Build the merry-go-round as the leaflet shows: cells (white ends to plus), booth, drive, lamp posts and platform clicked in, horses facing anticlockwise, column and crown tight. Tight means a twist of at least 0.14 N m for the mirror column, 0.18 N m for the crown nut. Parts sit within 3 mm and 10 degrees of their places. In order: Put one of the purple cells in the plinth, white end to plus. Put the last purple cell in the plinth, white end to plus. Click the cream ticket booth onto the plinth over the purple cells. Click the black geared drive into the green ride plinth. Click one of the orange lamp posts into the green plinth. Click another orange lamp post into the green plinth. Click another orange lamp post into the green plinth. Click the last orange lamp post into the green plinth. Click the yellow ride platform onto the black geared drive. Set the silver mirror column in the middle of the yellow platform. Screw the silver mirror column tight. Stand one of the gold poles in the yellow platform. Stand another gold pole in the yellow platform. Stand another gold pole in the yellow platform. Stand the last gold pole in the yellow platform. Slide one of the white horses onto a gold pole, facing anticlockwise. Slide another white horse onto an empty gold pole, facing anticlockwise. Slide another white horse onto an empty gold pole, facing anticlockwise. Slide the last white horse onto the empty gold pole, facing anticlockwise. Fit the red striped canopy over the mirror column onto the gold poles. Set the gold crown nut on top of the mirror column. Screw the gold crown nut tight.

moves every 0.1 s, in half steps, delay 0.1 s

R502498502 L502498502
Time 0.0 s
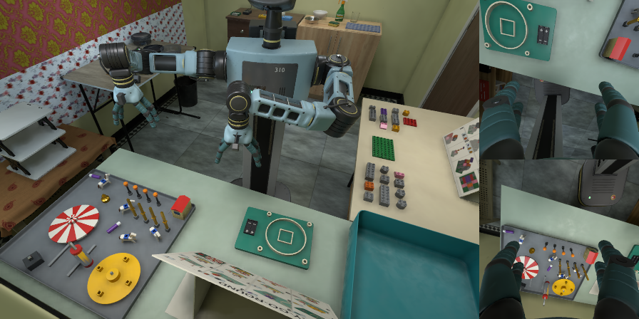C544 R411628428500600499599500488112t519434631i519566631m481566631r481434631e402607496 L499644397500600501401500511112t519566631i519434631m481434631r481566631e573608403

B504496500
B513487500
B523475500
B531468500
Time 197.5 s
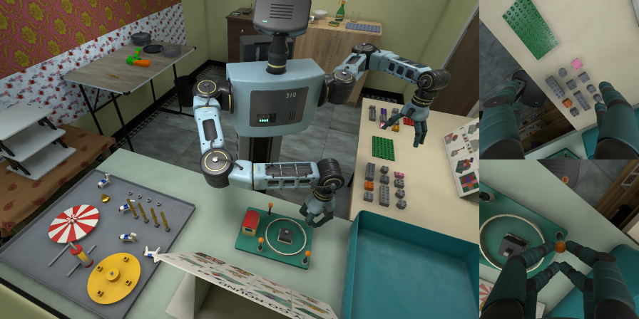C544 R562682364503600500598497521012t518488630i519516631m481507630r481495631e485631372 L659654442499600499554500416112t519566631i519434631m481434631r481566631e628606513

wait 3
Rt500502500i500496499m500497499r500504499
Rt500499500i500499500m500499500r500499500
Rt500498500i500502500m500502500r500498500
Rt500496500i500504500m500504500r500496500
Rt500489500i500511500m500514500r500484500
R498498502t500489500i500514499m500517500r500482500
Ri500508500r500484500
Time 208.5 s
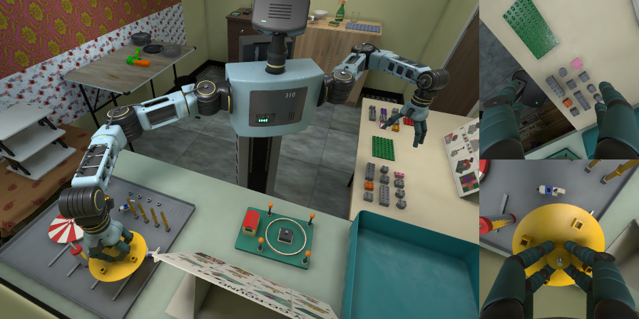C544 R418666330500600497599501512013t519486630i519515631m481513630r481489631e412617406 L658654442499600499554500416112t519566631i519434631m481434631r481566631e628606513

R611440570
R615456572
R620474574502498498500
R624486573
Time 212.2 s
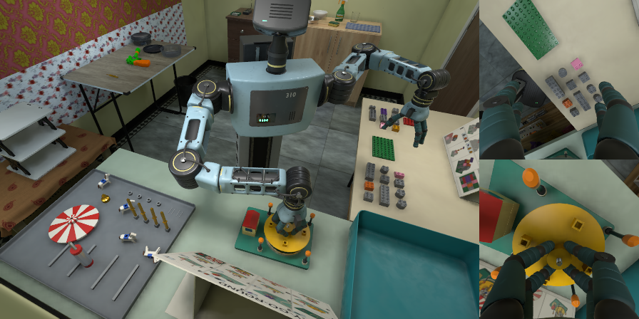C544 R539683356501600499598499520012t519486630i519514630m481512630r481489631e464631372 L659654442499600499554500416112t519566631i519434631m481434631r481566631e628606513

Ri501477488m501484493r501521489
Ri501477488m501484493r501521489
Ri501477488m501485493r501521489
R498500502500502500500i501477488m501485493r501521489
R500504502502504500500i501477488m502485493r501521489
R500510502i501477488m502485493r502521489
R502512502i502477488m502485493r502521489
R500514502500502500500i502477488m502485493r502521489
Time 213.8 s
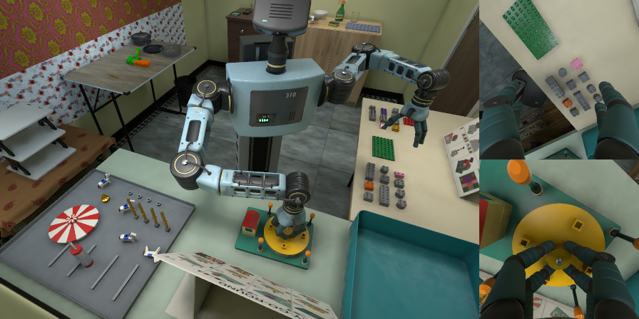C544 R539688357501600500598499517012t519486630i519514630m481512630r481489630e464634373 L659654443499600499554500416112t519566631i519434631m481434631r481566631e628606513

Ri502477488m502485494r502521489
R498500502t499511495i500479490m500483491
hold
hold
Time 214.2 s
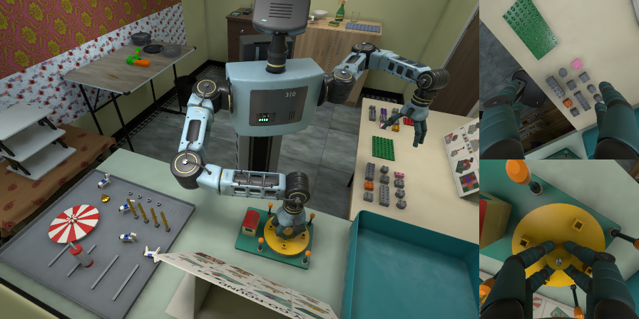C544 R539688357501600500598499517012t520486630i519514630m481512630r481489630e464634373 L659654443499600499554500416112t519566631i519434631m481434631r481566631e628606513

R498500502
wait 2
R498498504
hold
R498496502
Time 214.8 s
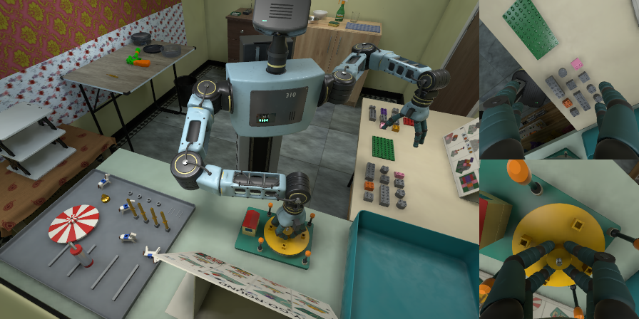C544 R539688357501600500598499517012t520486629i519514630m481511629r481489630e464634373 L659654442499600499554500416112t519566631i519434631m481434631r481566631e628606513

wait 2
Rt499506498i500489496m500491497r500511496
Rt500501500i500499500m500499500r500500499
Rt500498500i500502500m500502500r500498500
R498498504t500496500i500504500m500504500r500496500
Rt499493500i500506500m500507500r500491500
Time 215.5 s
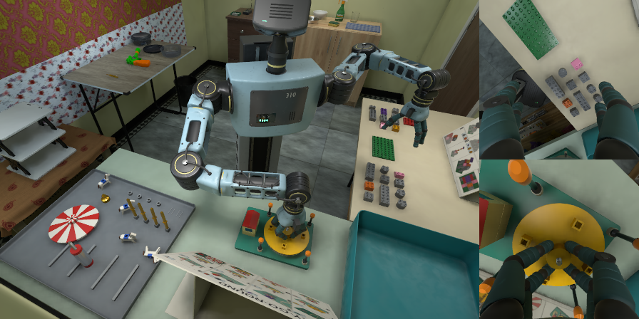C544 R539688357501600500598499518016t520484630i519516631m481513630r481487630e464634373 L659654442499600499554500416112t519566631i519434631m481434631r481566631e628606513

Rt499492501i500507500m500510501r500489500
Rt499493501m500510501r500489500
Rt499498501i500503500m500505501r500495500
Rr500499500
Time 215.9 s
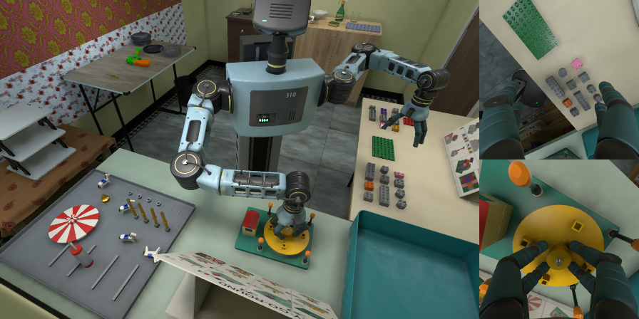C544 R539687357501600500598499517031t519476631i519523631m481523631r481476631e464634373 L659654443499600499554500416112t519566631i519434631m481434631r481566631e628606513

Rr500502500
hold
R498498500
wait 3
R496474500
R492446499
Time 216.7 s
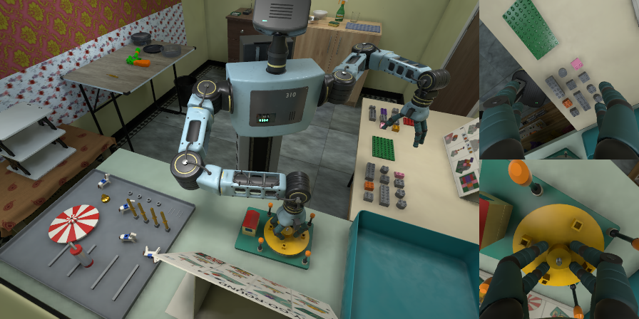C544 R539687357501600500598499517030t518477631i519523631m481524631r481477631e464634373 L659654442499600499554500416112t519566631i519434631m481434631r481566631e628606513

R474426498
R452422497
R415426494
R387434490
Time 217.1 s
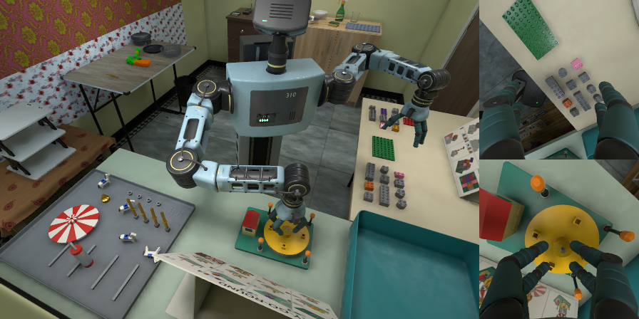C544 R535676356501600500598499517030t518477631i519523631m481524631r481477631e458629372 L659654442499600499554500416112t519566631i519434631m481434631r481566631e628606513

R365444488
R359454488
R355462488e386470554
R353470488
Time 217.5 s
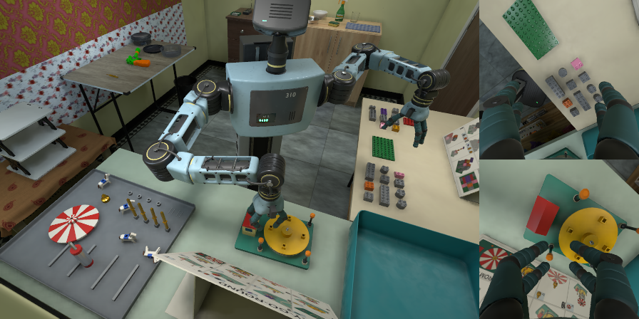C544 R518668354502600499598498517030t518477631i519523631m481524631r481477631e445626376 L659654442499600499554500416112t519566631i519434631m481434631r481566631e628606513

R353474488
R353478486500500502500
R353480484
R350482483
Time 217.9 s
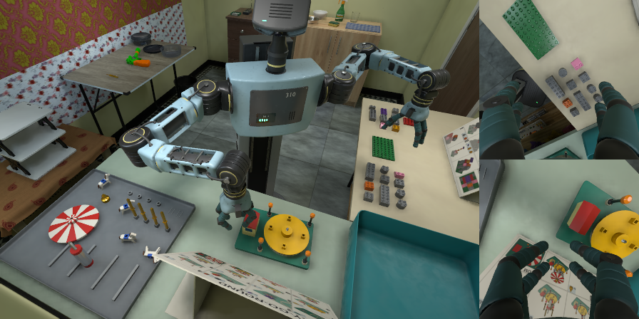C544 R495664351502600500598498518030t518477631i519523631m481524631r481477631e427622386 L659654442499600499554500416112t519566631i519434631m481434631r481566631e628606513

R350484483
R348484481
R346484481
R346484481
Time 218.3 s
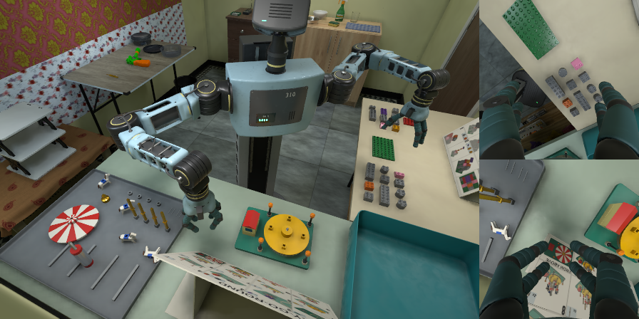C544 R468661347502600500598498518030t518477631i519523631m481524631r481477631e414617402 L659654442499600499554500416112t519566631i519434631m481434631r481566631e628606513

R348488481498502504500
R354492480
R354494482
R353496484
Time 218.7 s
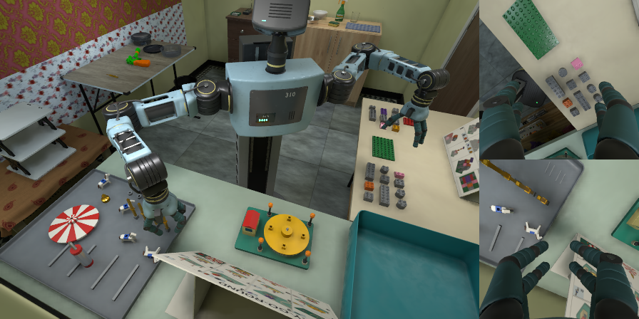C544 R447659344501600499599499517030t518477631i519523631m481524631r481477631e410615410 L659654442499600499554500416112t519566631i519434631m481434631r481566631e628606513

R351496485
R351496485
R353498484
R352498482
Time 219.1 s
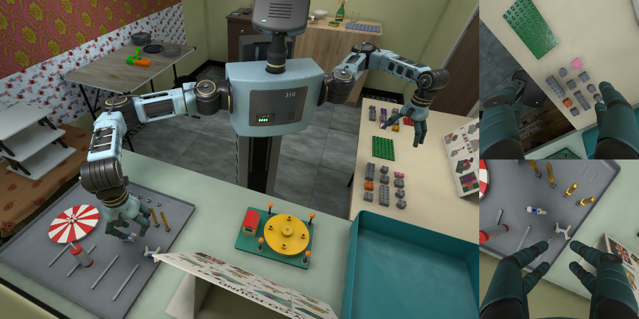C544 R423658340501600499599499517030t518477631i519523631m481524631r481477631e408613414 L658654442499600499554500416112t519566631i519434631m481434631r481566631e628606513

R353500484
R353500484
R361500486
R373500487e520500448
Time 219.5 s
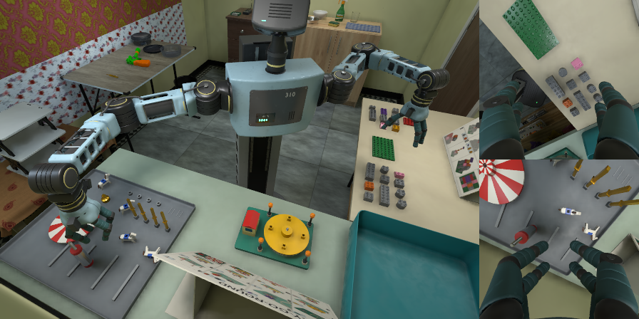C544 R400658337502600499599499517031t518477631i519524631m481524631r481477631e409614412 L658654442499600499554500416112t519566631i519434631m481434631r481566631e628606513

R407506493
R440512498
R472516500
R488514501
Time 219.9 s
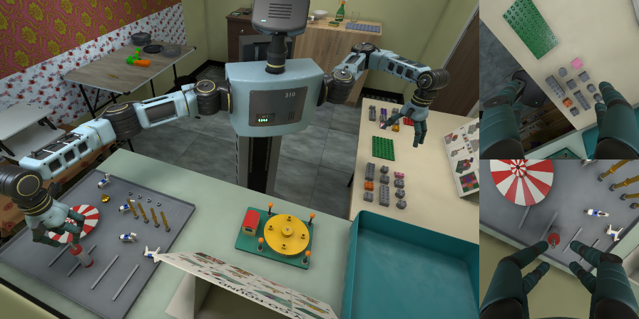C544 R383659335502600499599498517031t518477631i519524631m481524631r481477631e412614405 L658654442499600499554500416112t519566631i519434631m481434631r481566631e628606513

R496510500
hold
hold
hold
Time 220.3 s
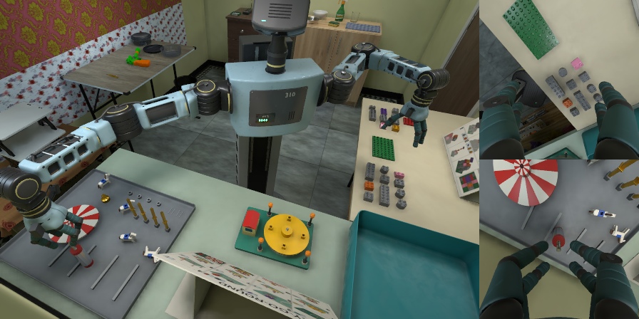C544 R381661335500600499599500517031t518477631i519524631m481524631r481477631e412614404 L658654442499600499554500416112t519566631i519434631m481434631r481566631e628606513

R502498502
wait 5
R502498502
hold
hold
R502498502
hold
hold
hold
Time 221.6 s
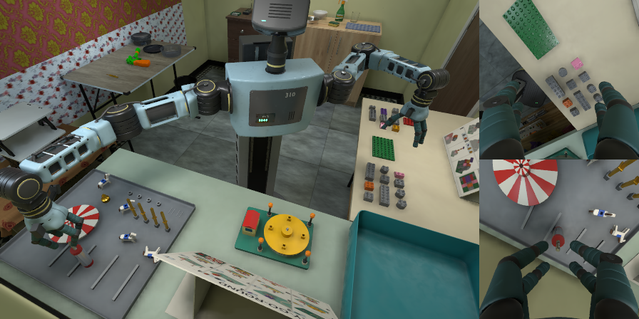C544 R382661335500600499599500517031t518477631i519524631m481524631r481477631e412614404 L658654442499600499554500416112t519566631i519434631m481434631r481566631e628606513

R498516502
R496532502500498502500
R496550502500496502500
R498556502
R500562502
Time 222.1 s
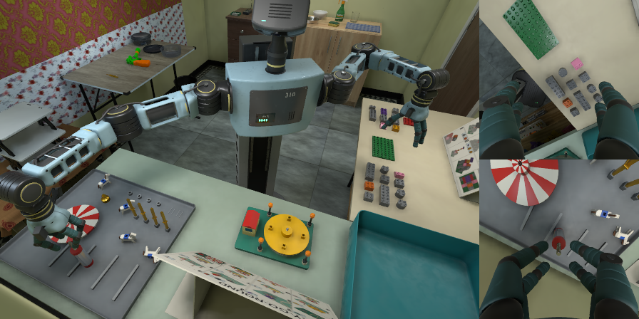C544 R381665335500600499598501518031t518477631i519524631m481524631r481477631e412615405 L658654442499600499554500416112t519566631i519434631m481434631r481566631e628606513

R500562504
R500552504
R498536502
R500520502
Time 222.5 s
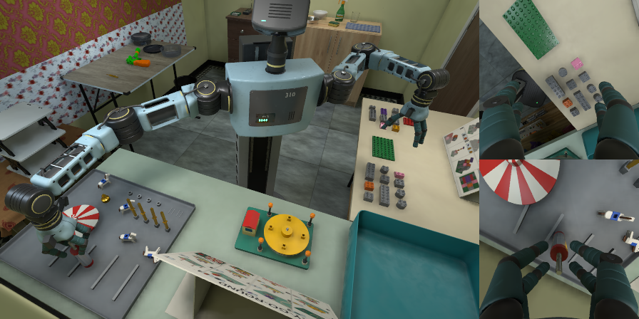C544 R381676335499600499598501518031t518477631i519524631m481524631r481477631e412618405 L658654442499600499554500416112t519566631i519434631m481434631r481566631e628606513

hold
hold
hold
hold
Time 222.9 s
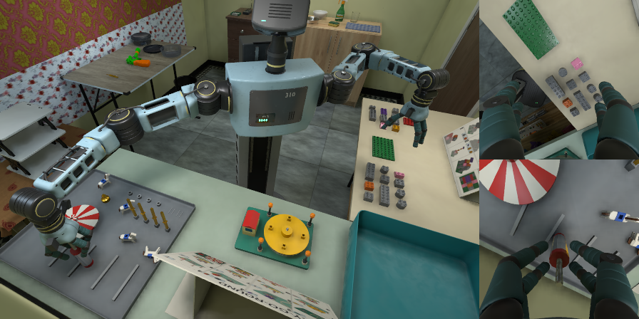C544 R381678335499600499598501518031t518477631i519524631m481524631r481477631e412619405 L658654442499600499554500416112t519566631i519434631m481434631r481566631e628606513

Rt500505500i500495500m500495500r500504500
hold
Rt500505500m500495500
Rt500505500i500495500m500495500r500504500
Rt500505500i500495500m500495500r500504500
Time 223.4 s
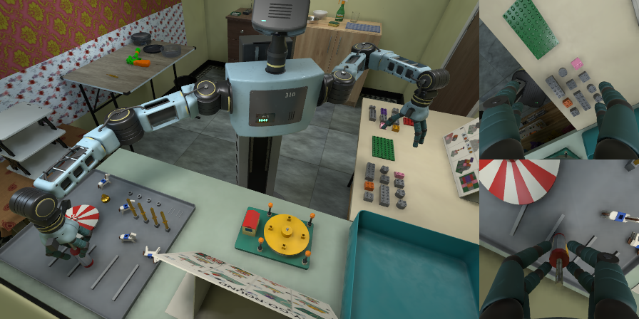C544 R381678335499600499598501518021t518482631i519519631m481519631r481481631e412619405 L658654442499600499554500416112t519566631i519434631m481434631r481566631e628606513

Rt500505500i500495500m500495500
Rt500505500i500495500m500495500r500504501
Rt500505500i500495500m500495500r500504501
Rt500505500i500495500m500495500r500504500
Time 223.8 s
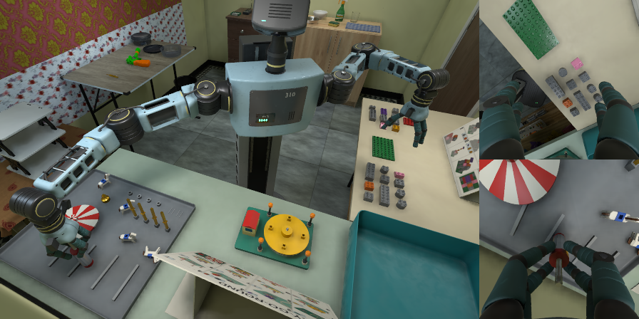C544 R381678335499600499598501518009t518488631i519513631m481514631r481485631e412619405 L658654442499600499554500416112t519566631i519434631m481434631r481566631e628606513

Rt500501500i500495500m500501500r500505500
Rt500499500i500495500m500501500r500506500
Rt500503499i500497499m500496499r500503499
Rt500508497i500492496m500488496r500509496
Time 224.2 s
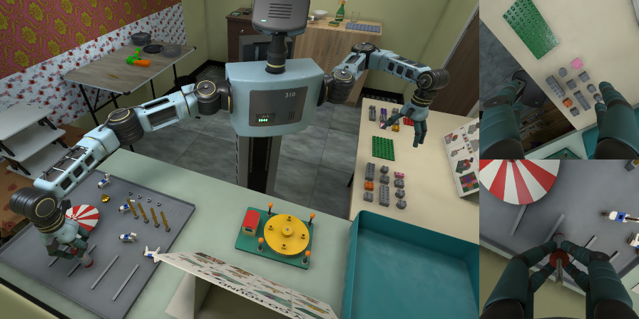C544 R381678335499600499598501518005t518489632i519510632m481514632r481488632e412619405 L658654442499600499554500416112t519566631i519434631m481434631r481566631e628606513

Rt500512495i500486493m500483493r500514493
Rt500511495i500485492m500482492r500516492
hold
hold
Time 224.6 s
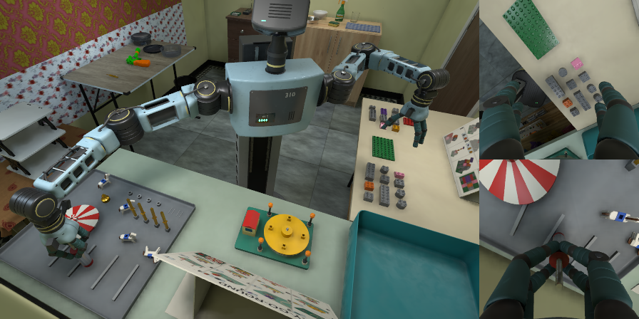C544 R381678335499600499598501518000t519494630i519507630m481510631r481490631e412619405 L658654442499600499554500416112t519566631i519434631m481434631r481566631e628606513

R500492500r500514493
R500486500
R500476500
R502470502
R502470502
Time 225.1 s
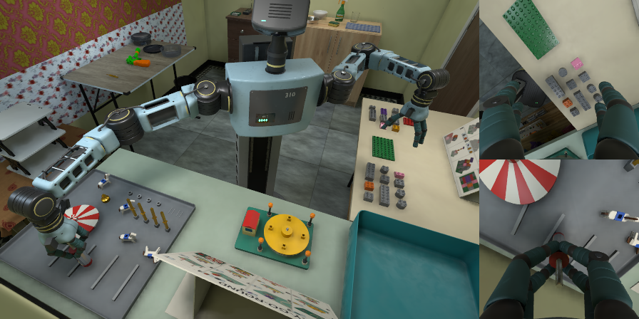C544 R381676335499600499598501518000t519494630i519507630m481510631r481490630e412618405 L658654442499600499554500416112t519566631i519434631m481434631r481566631e628606513

R502474504
R500484504
hold
hold
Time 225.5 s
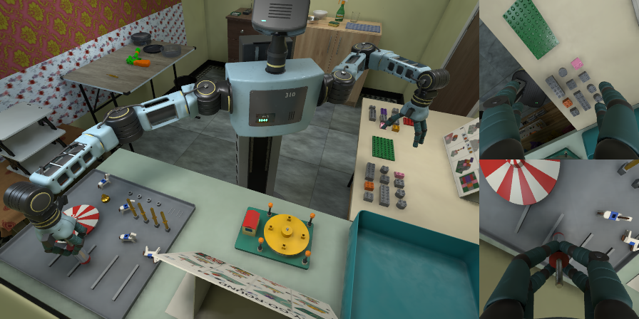C544 R381672335499600499598501518000t519494630i519507630m481509631r481490630e412617405 L658654442499600499554500416112t519566631i519434631m481434631r481566631e628606513

hold
R512484501500498500500
R528470502500494500500
R567452505500482500500
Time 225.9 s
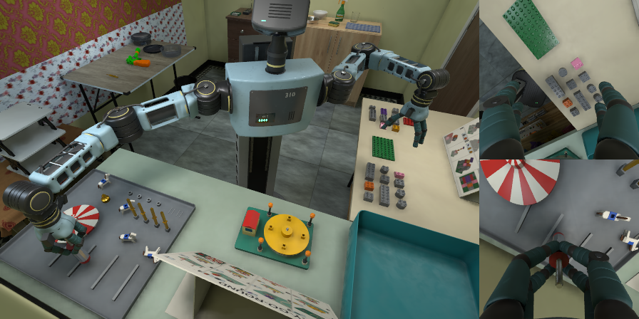C544 R381671335499600499598501519000t519494630i519507630m481509631r481490630e412617405 L658654442499600499554500416112t519566631i519434631m481434631r481566631e628606513

R603446513500470500500
R636446522500458500500
R654454529500448498500
R663462531502440498500
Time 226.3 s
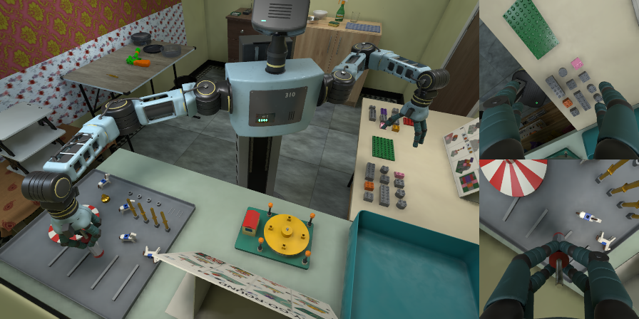C544 R397663337498600498594502535000t519494630i519507630m481509631r481490630e409614412 L658654442499600499554500416112t519566631i519434631m481434631r481566631e628606513

R664470526502432496500
R664476522502426498500
R662480519502420496500
R662484521502416498500
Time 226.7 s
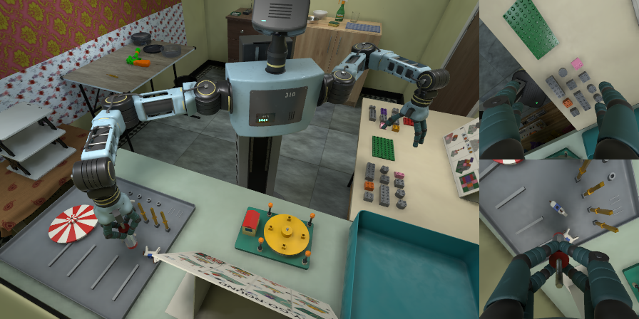C544 R423658341499600498575502566000t519494630i519507630m481509631r481490630e407613416 L658654442499600499554500416112t519566631i519434631m481434631r481566631e628606513

R664486520502414498500e513510457
R666488520502412498500e522512444
R668488522502410498500e531514432
R668490524502408498500e539514423
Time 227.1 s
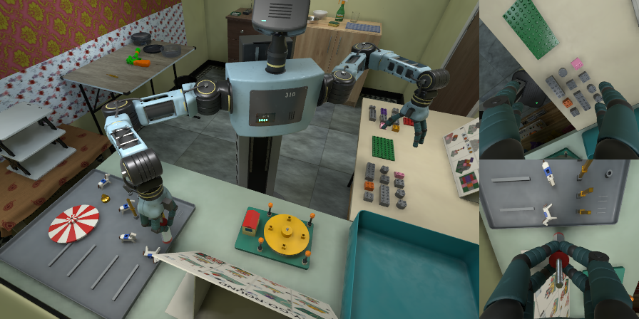C544 R450656345500600499536501593000t519494630i519507630m481509631r481490630e409614410 L658654442499600499554500416112t519566631i519434631m481434631r481566631e628606513

R668492526502408498500
R664490524502408498500
R662490523502410498500
R666490522502412498500
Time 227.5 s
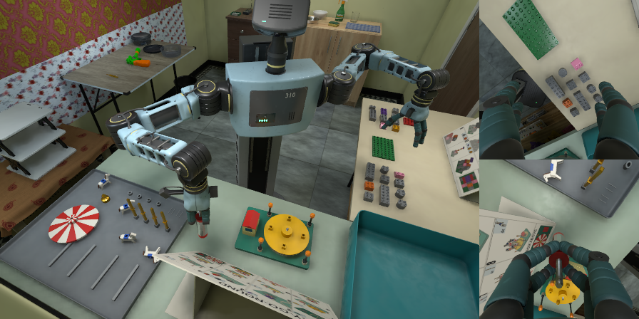C544 R476655349500600500486500599000t519494630i519507630m481509631r481490630e417617397 L659654442499600499554500416112t519566631i519434631m481434631r481566631e628606513

R670492524500416498500e603508402
R674494522500420498500e612494408
R674494520500426498500e622482415
R670496518500430498500e627478427
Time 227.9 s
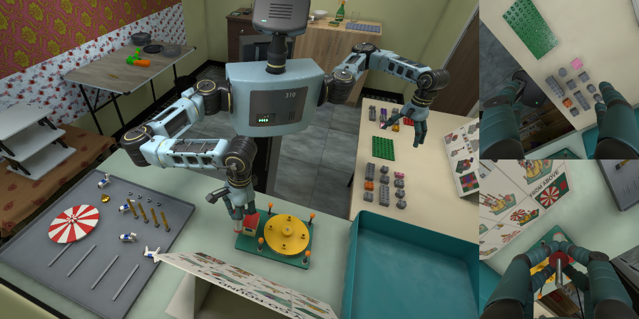C544 R503654352500600500443500582000t519494630i519507630m481508630r481490630e432618382 L659654442499600499554500416112t519566631i519434631m481434631r481566631e628606513

R666498520500436498500e632472438
R654504521500446498500e631476453
R638512520500456498500e616488468
R599518517498472498500e583500482
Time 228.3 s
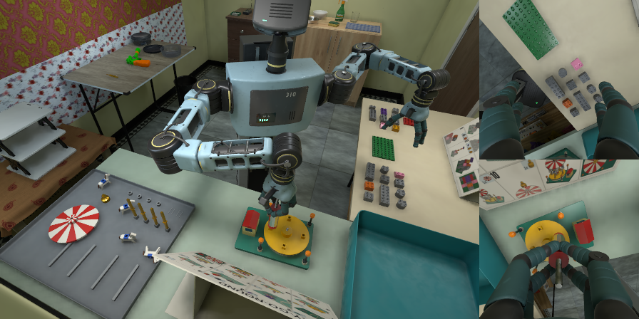C544 R532654356499600501417499556000t519494630i519507630m481508630r481490630e459614370 L659654442499600499554500416112t519566631i519434631m481434631r481566631e628605513

R559524512498484496500e549506490 Le500504502
R527526506
R508526501
R502518500
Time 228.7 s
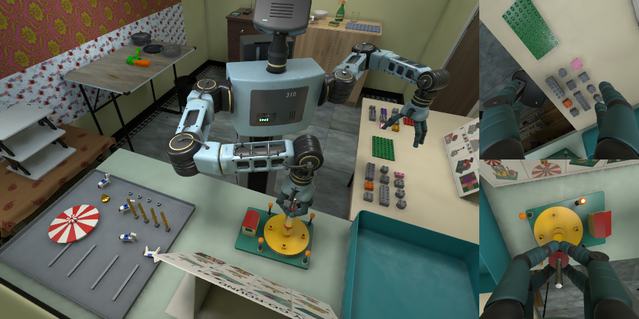C544 R540658358500600501414500550000t520494630i519507630m481508630r481490630e465615369 L659654442499600499554500416112t519566631i519434631m481434631r481566631e628606513

R500512500
hold
hold
R496500502
